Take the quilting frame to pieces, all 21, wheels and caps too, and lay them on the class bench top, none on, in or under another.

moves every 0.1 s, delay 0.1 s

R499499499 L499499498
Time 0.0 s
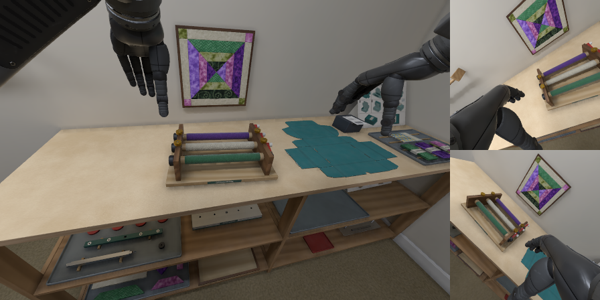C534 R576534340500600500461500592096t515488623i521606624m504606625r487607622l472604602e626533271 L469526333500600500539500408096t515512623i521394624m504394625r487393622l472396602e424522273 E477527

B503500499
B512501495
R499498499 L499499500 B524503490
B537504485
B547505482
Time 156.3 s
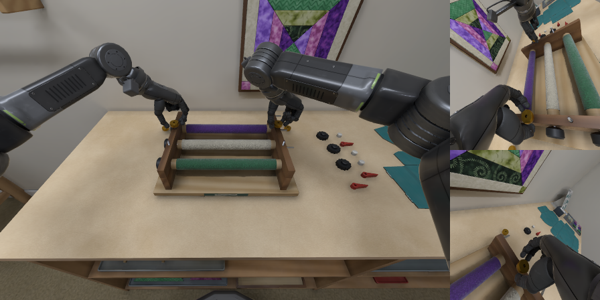C544 R543581365500600500595500533032t515524625i524571625m507571625r490540566l478539560e577532302 L458580366499600500409499458032t515477624i523430625m506430625r490460566l479461560e397547293 E500536

R501497499500537500500t500500499i500496500m500495500 L502498498500537499500t500496500i500505500m500505500
R501499498500516500500t500499500m500495500 L502498498500517500500t500502500i500501500m500505500
Rt500506499i499496499m500498499 Lt500491498i500504499m500503499r500500499l500500499
Rt501518496i499491498m499494498r500500498l501500498 Lt501479494i499509497m500507497r500500497l501500497
Rt502523493i498489497m499492496r500500497 Lt501476493i499510497
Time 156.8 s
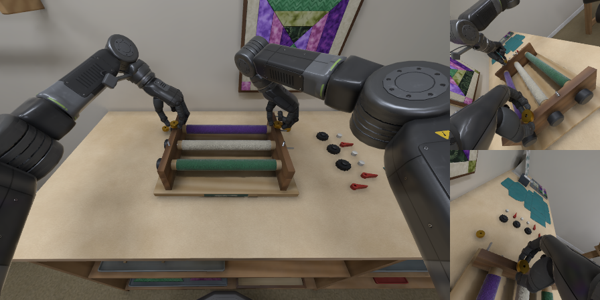C544 R543581365500600500598500480023t515526625i524564625m507566625r490540566l478539560e561530304 L458581366500600500400500510023t516474624i524435625m506436625r490460565l478461559e411548300 E500536

R501499499500489500500l501500497 L501498499500489501500t501480494i499508498r500500497l501499497
R501498499500468500500t502522493i498488496m500491496r500500497e526485492 L501498499501468501500t500479493i498510497m500509496r500500497l501499497
R502497499500451500500r500500497l501500497 L501498498501451501500t501476492i498512497m500510496
R502497498500447500500t502523492i498487496m500490496e542476482 L501497498501446500500r500500497l500500498
R502497499500449501500t502526491i498486496m500489496r500500497l500500498 L501497499500448499500t503474491i498514496m500512495r500500497l500500498
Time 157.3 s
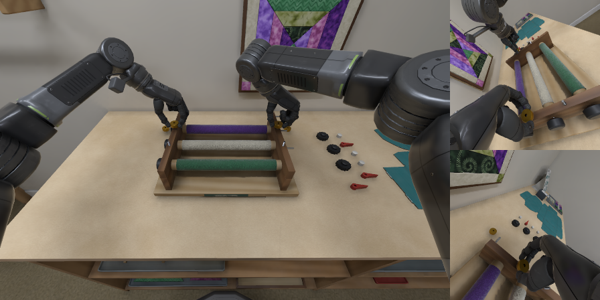C544 R543581365501600500596499528021t515529624i524563625m506565625r490540561l479539555e575523300 L458581366499600500407499463021t514471624i524436625m506435625r490460561l479460555e397549293 E500536

R502497499500451501500t502529489i497484495m499488495l500500498 L501497499501450499500t504472489m499513494l500500498
R502497499500451501500r500501497l500500498 L501497499501451500500i497513495r500499498l500499498
R502496499500451500500l500501498 L501496499500451500500e503491502
R502496499500449500500t502528489 L501496500500448500500r500499499
R502496499501448501500 L501496500500448500500
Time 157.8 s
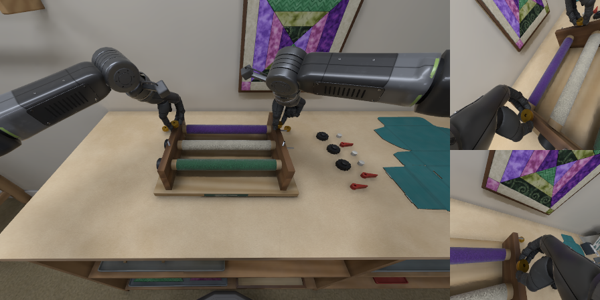C544 R542580365501600499540501592020t516529624i524564626m505564625r490541557l479540552e596524291 L458580365500600499469500405020t514471624i524436625m505436625r490459558l479459552e393544290 E500536

R502496499501449501500i498484494r500501499l500501499e532517484 L501495500501449501500t504473490m500513495r499499499l500499499
R502496500501450501500e524517488 L500495500500450501500
R502496500500453501500 L500495500500451500500
R502496500500455501500r499502499l500501499 L500498499500453500500i498514495r500499499
R501499500500454500500 L500501499500454501500e542495519
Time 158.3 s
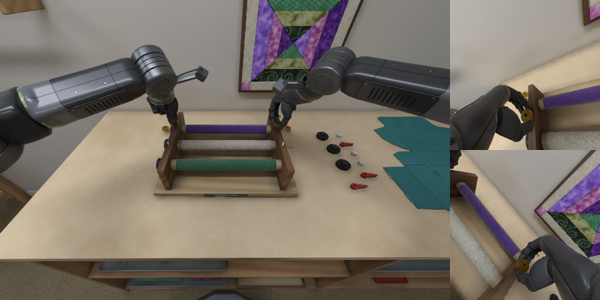C544 R542580365501600500463500593020t515529624i524563626m505565625r490542556l478541551e606531286 L458579366501600500545500411020t515471624i523436625m505436625r490458557l478458551e404540297 E500536

R500499501500453500500e492537515 L500501499499453501500e545484515
R501499501500451501500e481545522 L500499499499451501500e549474512
R502499500499448501500 L500499498499448500500e556470508
R501500500499446501500 L499499498499446500500e560481507
R500499500500454501500t501527490i497483494 L499497499500453500500e553491503
